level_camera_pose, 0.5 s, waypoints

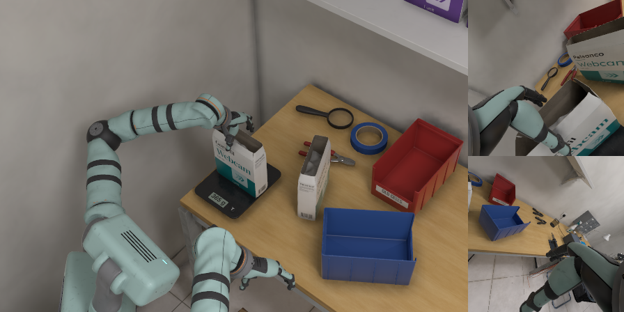R -24 1343 775, 0 100 0, 100 0 6, 81, tips 13 -10 103, 18 89 104, 3 89 105. L -87 1479 1318, 0 100 -1, -67 -1 -74, 79, tips 13 7 104, 18 -85 105, 4 -85 105. Camera 1674, -5 76 65, 100 7 0
R494836444500600500600500506081t500500500i500500500m500500500 L478870579500600499433499426079t500500500i500500500m500500500

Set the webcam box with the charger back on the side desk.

L478874579500600499433499426066t499500500i500515500m500515500
